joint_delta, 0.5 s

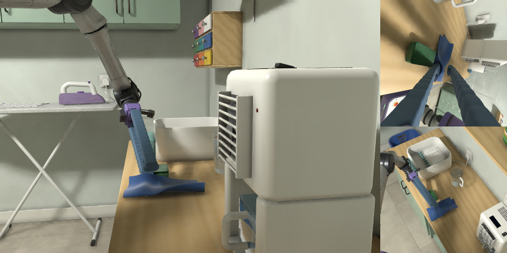R joints 36 75 72 -40 82 -115, 367 -566 52, -83 -18 -53, -51 -13 85, 35. Torso joints 205. Camera -682 -554 357, 98 -13 -16, -14 -99 -1

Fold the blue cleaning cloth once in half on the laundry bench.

R498451490543508470501
